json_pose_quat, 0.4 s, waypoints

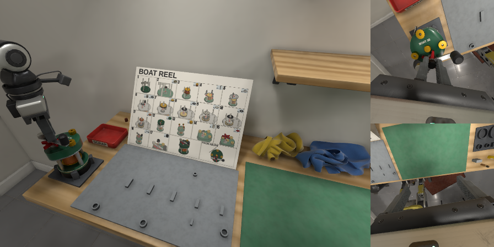R 370 -330 362, 0 0 -100, 0 -100 0, 110. L 420 471 167, 0 0 -100, -65 -76 0, 19. Base. Head 13 36. Camera 125 20 481, 79 18 -58, 23 -97 0
{"right": {"position": [0.370, -0.330, 0.362], "rotation": [0.000, -1.000, 0.000, 0.000], "gripper": 0.110}, "left": {"position": [0.420, 0.471, 0.167], "rotation": [0.002, -0.937, 0.349, 0.001], "gripper": 0.019}, "base": [0.000, 0.000, 0.000], "head": [0.229, 0.621]}

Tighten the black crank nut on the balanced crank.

{"right": {"position": [0.370, -0.330, 0.363]}, "left": {"position": [0.415, 0.469, 0.166], "rotation": [0.002, -0.684, 0.730, -0.001], "gripper": 0.000}}
